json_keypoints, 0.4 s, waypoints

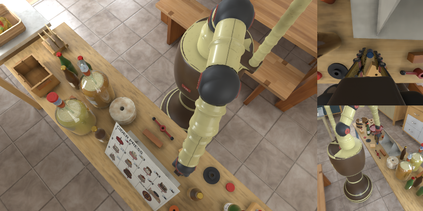R 536 254 49, 0 0 -100, 1 -100 0, 23. Base. Camera 669 226 1191, -27 -25 -93, -68 74 0
{"arm": {"points": [535.5, 254.2, 169.0, 535.4, 275.3, 48.9, 535.7, 232.7, 49.0]}, "base": [0.0, 0.0, 0.000]}

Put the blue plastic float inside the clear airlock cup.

{"arm": {"points": [529.0, 236.8, 297.1, 528.8, 254.0, 177.1, 529.1, 219.0, 177.2]}, "base": [0.1, -0.1, 0.000]}
